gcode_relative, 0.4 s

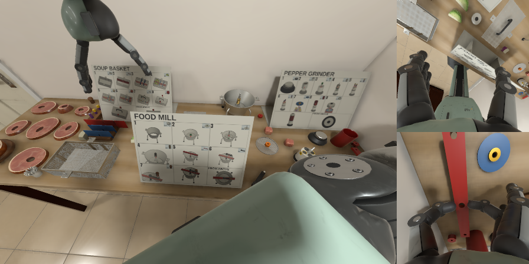R 2 -811 24, 2 5 -100, 49 87 5, 19, tips 0 -21 129, 23 85 142, 0 16 130, -23 83 142. L 519 -1 395, 0 0 -100, 0 -100 0, 126, tips 0 76 145, 23 -74 147, 0 -74 147, -23 -74 147. Base. Camera 121 -39 568, 57 -29 -77, -45 -89 0

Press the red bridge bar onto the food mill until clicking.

T1 G91 G1 X-0.1 Y-0.3 Z21.9 A0.0 B0.0 C0.0 S4.5
T1 M100 (index) 0.0 -1.0 1.1
